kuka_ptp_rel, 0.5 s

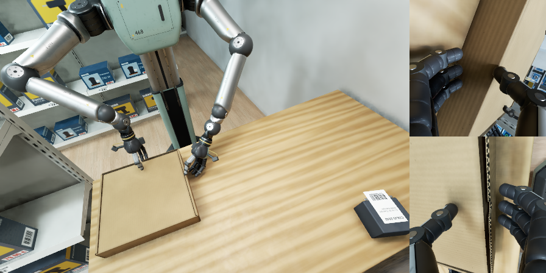R joints 75 52 -121 110 -39 -37 -40, 456 -264 76, 31 -1 -95, -95 5 -31, 53, tips 0 -36 145, 23 35 147, 0 35 146, -23 35 146. L joints 66 18 -124 69 6 1 -102, 600 -52 63, 36 -69 -63, 29 -56 77, 40, tips 0 30 145, 23 -28 147, 0 -28 147, -23 -28 146. Torso joints 925. Base. Camera 1073 -59 805, -65 15 -74, 35 93 -12

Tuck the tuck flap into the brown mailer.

R: PTP_REL {A1 1.21, A2 1.05, A3 0.56, A4 1.92, A5 -2.03, A6 -0.12, A7 1.10}
R: GRIP(54.4)
R: SET_thumb({thumb_x 0.0, thumb_y -1.0, thumb_z 0.0})
L: PTP_REL {A1 1.57, A2 1.56, A3 0.07, A4 3.04, A5 -0.63, A6 -0.94, A7 0.04}
L: GRIP(32.9)
